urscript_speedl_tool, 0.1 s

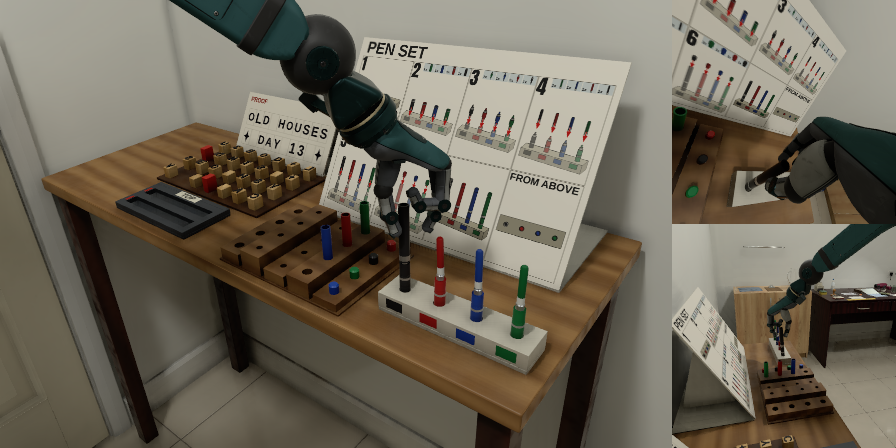R 70 339 600, -4 100 -7, 97 6 25, 14, tips 15 26 125, 15 67 125, 7 43 75. Camera 1257, -3 48 87, 100 7 0

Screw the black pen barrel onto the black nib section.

speedl(in_tool([0.006, -0.007, 0.000, -0.04, -0.03, -0.05]), a=5)
rq_move(217)
set_thumb([0.000, 0.000, 0.000])
set_index([0.000, 0.000, 0.000])
set_middle([0.000, 0.000, 0.000])
